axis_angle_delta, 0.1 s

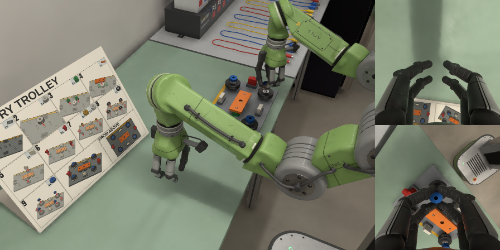R 404 -287 68, 0 0 -100, -76 65 0, 1, tips 19 -9 146, 18 7 146, -18 7 146, -18 -9 146. L 515 196 84, 0 0 -100, -2 100 0, 20, tips 19 18 147, 18 -18 146, -18 -18 147, -18 18 147. Base. Camera 235 685 785, 31 -65 -69, -90 -44 0

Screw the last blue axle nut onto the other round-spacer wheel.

right position: -0.1 0.2 -0.1; gripper: 0.0; thumb: -0.1 0.1 0.0; index: 0.0 0.0 0.0; middle: 0.0 0.0 0.0; ring: 0.0 0.2 0.0
left position: 0.0 0.0 0.0; rotation: -0.99 0.16 0.01 0.1; thumb: 0.0 -0.1 0.0; index: 0.0 0.0 0.0; middle: 0.0 0.0 0.0; ring: 0.0 0.0 0.0
base: 0.0 0.0 0.0
